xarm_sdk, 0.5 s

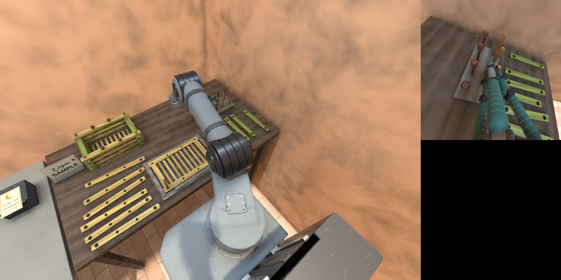R 654 -402 95, 7 -82 -57, -45 -54 71, 18. Base. Camera -1 125 861, 48 -35 -80, -59 -80 0
arm.set_servo_cartesian([653.7, -402.1, 95.3, 128.7, -24.2, -13.0])
arm.set_gripper_position(119)
base.move(0.0, 0.0, 0.0)

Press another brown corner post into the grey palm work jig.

arm.set_servo_cartesian([653.3, -400.1, 151.1, 128.6, -24.2, -12.9])
arm.set_gripper_position(1)
base.move(0.0, 0.1, 0.0)
